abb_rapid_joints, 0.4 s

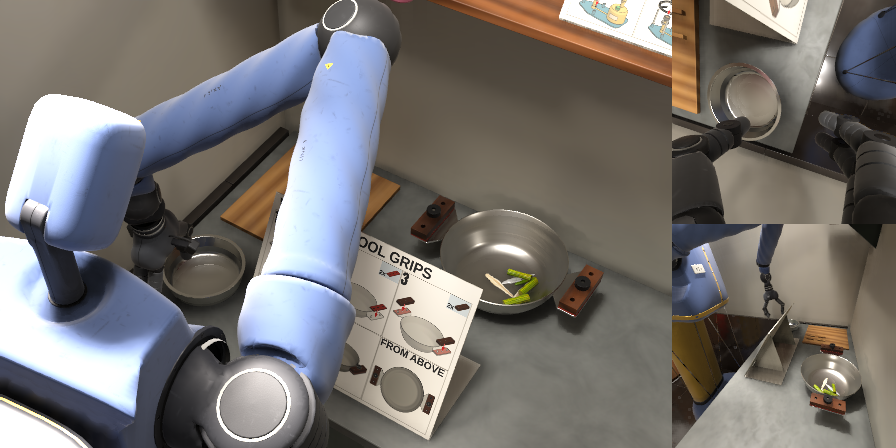R joints 108 -10 -113 119 -65 -6 34, 488 221 127, 19 2 -98, -98 -4 -19, 89, tips 0 -57 177, 15 55 178, -15 55 178. Torso joints 715. Base. Camera -450 -597 1549, 61 31 -73, 44 -90 -1
MoveAbsJ [107.7,-9.5,-112.5,119.1,-65.1,-6.3,33.7], vmax, fine, tool0;
g_MoveTo 89.0;
Set_thumb [0.0,-56.6,176.6];
Set_index [15.2,55.0,177.9];
Set_middle [-15.2,54.8,178.0];
Set_torso [715.1];
Set_base [0.0,0.0,0.0];

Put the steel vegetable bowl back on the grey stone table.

MoveAbsJ [109.9,-9.6,-109.4,122.1,-66.8,-4.2,37.1], vmax, fine, tool0;
g_MoveTo 89.9;
Set_thumb [0.0,-57.3,176.6];
Set_index [15.2,56.0,177.7];
Set_middle [-15.2,55.3,178.0];
Set_base [0.1,0.1,0.0];
